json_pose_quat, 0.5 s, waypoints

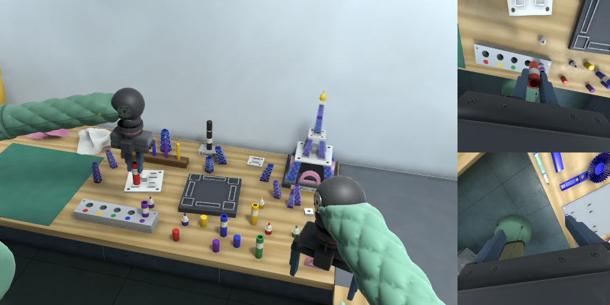R 536 -441 1049, 0 0 -100, 0 -100 0, 110. L 723 187 981, 1 0 -100, 28 -96 0, 20. Base. Camera -110 -560 1767, 74 39 -55, 48 -87 3
{"right": {"position": [0.536, -0.441, 1.049], "rotation": [0.002, -1.000, 0.000, 0.001], "gripper": 0.110}, "left": {"position": [0.723, 0.187, 0.981], "rotation": [0.001, 0.990, 0.140, 0.005], "gripper": 0.020}, "base": [0.000, 0.000, 0.000]}

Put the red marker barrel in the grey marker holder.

{"right": {"rotation": [0.001, -1.000, 0.000, 0.001]}, "left": {"position": [0.667, 0.294, 0.972], "rotation": [0.000, 0.990, 0.140, 0.002], "gripper": 0.000}}
